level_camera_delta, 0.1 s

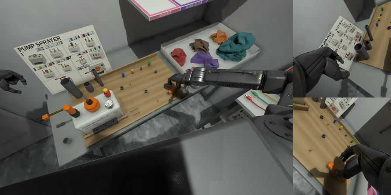R 158 584 391, 0 100 0, -64 0 77, 33, tips 13 17 104, 20 62 105, 5 63 105, -8 34 55, -18 33 50. L -517 409 272, 0 100 0, -5 0 -100, 16, tips 13 -19 105, 13 -60 105, 5 -36 62, -8 -34 55, -18 -32 50. Base. Head -15 61. Camera 681, 0 88 48, 100 0 0

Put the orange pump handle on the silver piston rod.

R518519513501518500505t500496500i500502500m500501500r500500501l500500500 L500500500t501501500i500500500m500500500r500500500l500500500 B500500500
